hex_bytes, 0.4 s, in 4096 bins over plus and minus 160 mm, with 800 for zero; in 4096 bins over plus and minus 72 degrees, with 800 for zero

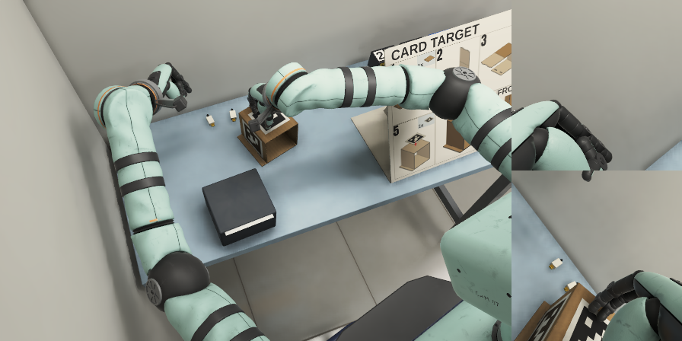R -3 768 567, 2 100 -2, -46 3 89, 37, tips 12 15 105, 18 65 106, 3 65 105. L -153 693 581, 45 84 28, 18 22 -96, 0, tips 18 -37 67, 14 -40 105, 5 -37 63. Base. Camera 872, -2 87 49, 100 2 0

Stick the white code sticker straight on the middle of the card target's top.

7F97FC84280080080083E8008008008008008008008008007FD8037FD800800800FFF800800800800800800800800800800800800
